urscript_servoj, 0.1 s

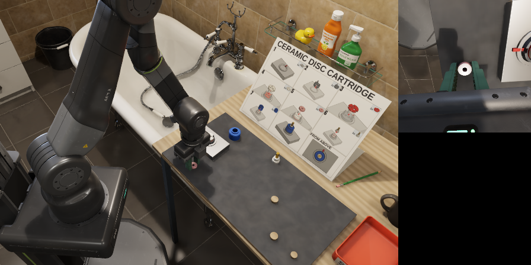R joints -41 43 114 0 23 -97, 368 182 28, 0 0 -100, 67 74 0, 24. Torso joints 491. Base. Camera 428 -449 903, -4 66 -75, 100 7 0
servoj([-0.7164, 0.7425, 1.9897, 0.0016, 0.4101, -1.6867])
rq_move(199)
set_torso([0.491])
set_base([0.000, 0.000, 0.0000])

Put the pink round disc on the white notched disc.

servoj([-0.7186, 0.7024, 1.9879, 0.0014, 0.4523, -1.6845])
rq_move(206)
set_base([0.000, 0.000, -0.0001])
